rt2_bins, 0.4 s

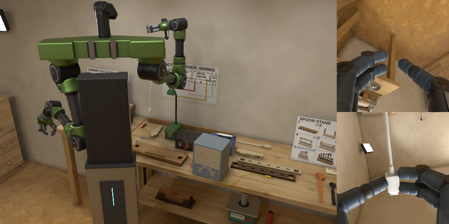R 538 -202 1699, 27 94 -20, -96 28 2, 12, tips 0 -15 128, 12 14 130, -12 14 130. L 326 449 1088, 31 3 -95, -9 100 0, 15, tips 0 17 145, 12 -16 146, -12 -16 146. Base. Camera -1449 -216 2030, 91 -5 -42, -6 -100 0

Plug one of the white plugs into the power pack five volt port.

0 128 128 128 128 128 128 255 128 128 128 128 128 128 128 128 128 128 128 128 128 128 128 223 128 128 128 128 128 128 128 128 128 128 128 128
